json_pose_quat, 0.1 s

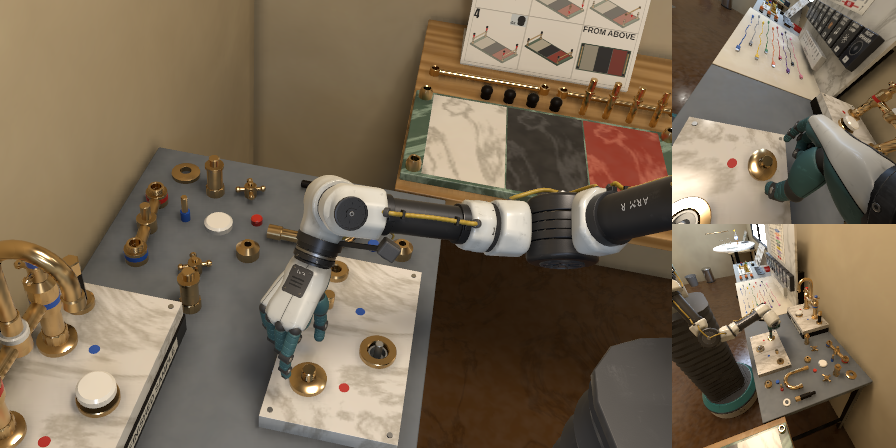R 427 -322 91, -8 11 -99, 62 79 4, 46, tips 15 5 124, 15 88 125, 6 44 74, -10 40 66, -21 40 59. Base. Camera 504 299 938, -12 -72 -69, -99 9 8
{"arm": {"position": [0.427, -0.322, 0.091], "rotation": [0.054, -0.324, -0.944, -0.040], "gripper": 0.046, "thumb": [0.015, 0.005, 0.124], "index": [0.015, 0.088, 0.125], "middle": [0.006, 0.044, 0.074], "ring": [-0.010, 0.040, 0.066], "little": [-0.021, 0.040, 0.059]}, "base": [0.000, 0.000, 0.000]}

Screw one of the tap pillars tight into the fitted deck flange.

{"arm": {"position": [0.446, -0.336, 0.101], "rotation": [0.043, -0.396, -0.917, -0.033]}}
